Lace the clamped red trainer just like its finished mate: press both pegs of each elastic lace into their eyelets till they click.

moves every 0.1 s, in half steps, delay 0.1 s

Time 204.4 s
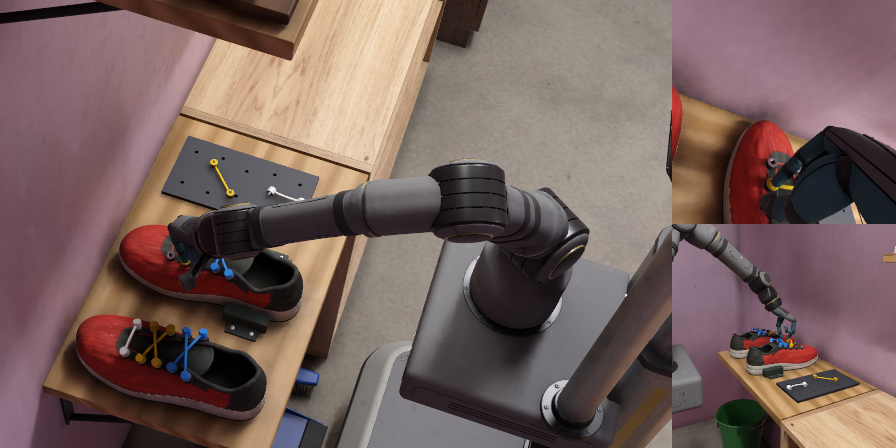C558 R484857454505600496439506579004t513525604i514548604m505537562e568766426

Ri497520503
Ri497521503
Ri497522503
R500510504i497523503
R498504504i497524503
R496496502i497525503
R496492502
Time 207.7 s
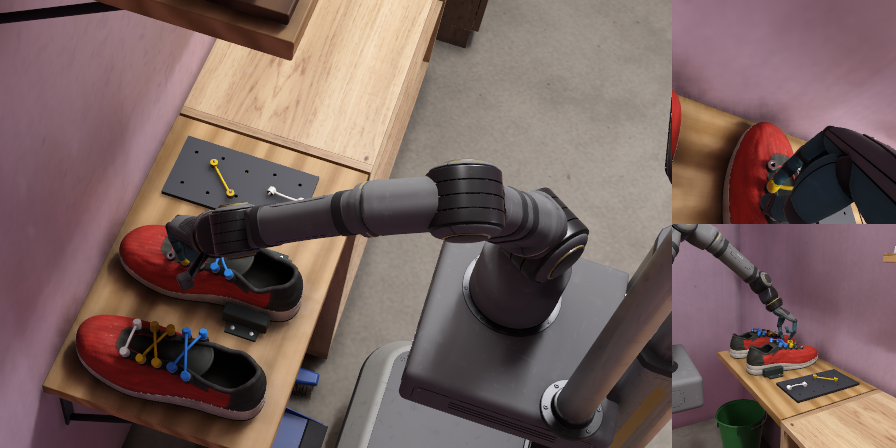C558 R483857454505600496439506579006t513525604i513551605m505537562e567767426

R506482517
R509480531i499503500
R513482537i501496499
R511490529i501494499
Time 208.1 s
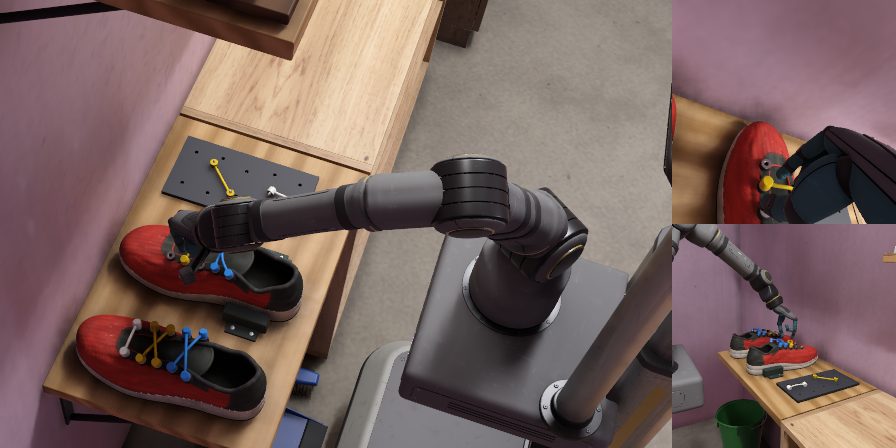C558 R484855455506600496439507579010t513525604i512560607m505537562e569765428

R506496517
hold
hold
hold
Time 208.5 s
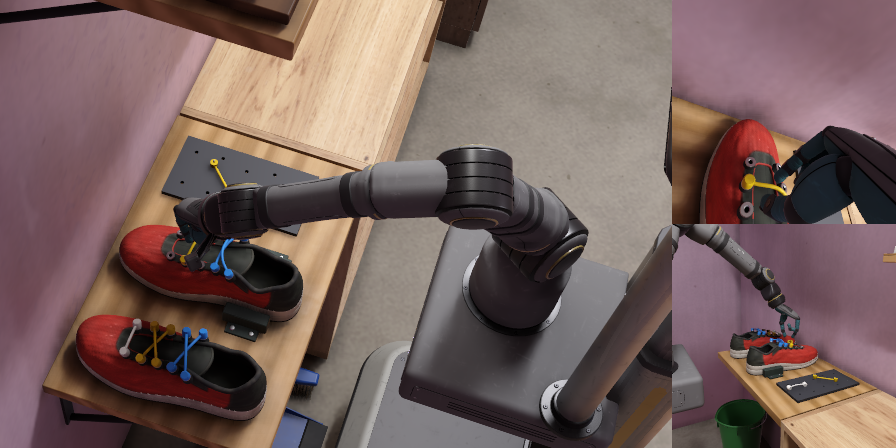C558 R485853459506600496439507579008t513525604i513554606m505537562e570764430

R506488521500504500500t500497501i500503500
R512480541500508500500t500491501i500509500
R521478576502512502500t500486500i500514500
R527488603504514502500t500484500i500515500
R530502629506516505500
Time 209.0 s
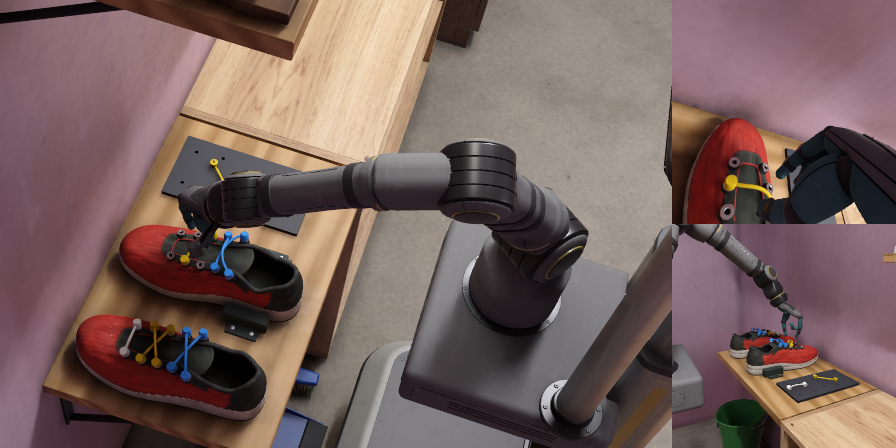C558 R487851465505600496442507581018t513518605i513561606m505537562e571762432

R533514644508518505500
R531532641508516505500
R530548627506514503500
R526566609504512502500i500501500
